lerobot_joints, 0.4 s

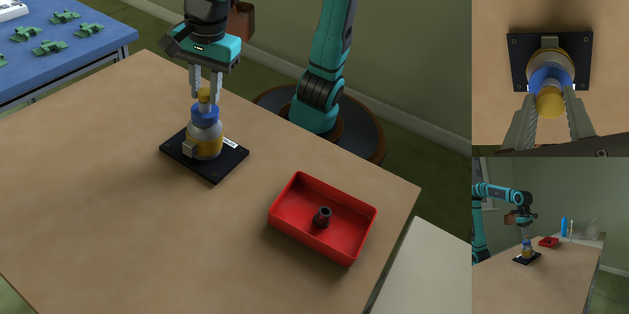R joints 0 4 95 0 80 168, 700 0 157, 0 0 -100, 21 -98 0, 28. Camera 1126 356 563, -59 -38 -72, -60 80 7
{"j1.pos": 0.1, "j2.pos": 4.1, "j3.pos": 95.4, "j4.pos": 0.1, "j5.pos": 80.2, "j6.pos": 167.9, "grip.pos": 26}

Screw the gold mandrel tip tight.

{"j1.pos": -0.1, "j2.pos": 4.0, "j3.pos": 95.5, "j4.pos": -0.3, "j5.pos": 80.1, "j6.pos": 151.4, "grip.pos": 39}
